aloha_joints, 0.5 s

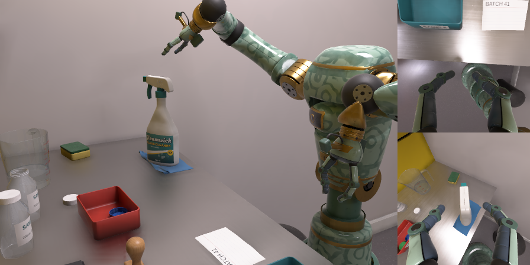R joints 150 56 -115 111 -106 110 3, 393 -311 342, 43 -64 -64, -83 -56 0, 51, tips 0 -31 96, 0 31 97. L joints 134 77 -122 134 -92 81 -35, 329 240 132, 26 0 -97, 0 -100 0, 22, tips 0 16 96, 0 -17 97. Torso joints 362. Camera 783 628 405, -43 -86 -28, -89 45 -1
[2.344, 1.348, -2.130, 2.337, -1.604, 1.406, -0.602, 0.27, 0.000, 0.016, 0.096, 0.000, -0.017, 0.097, 2.621, 0.978, -2.010, 1.940, -1.854, 1.924, 0.048, 0.61, 0.000, -0.031, 0.096, 0.000, 0.031, 0.097, 0.362]

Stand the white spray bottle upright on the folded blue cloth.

done
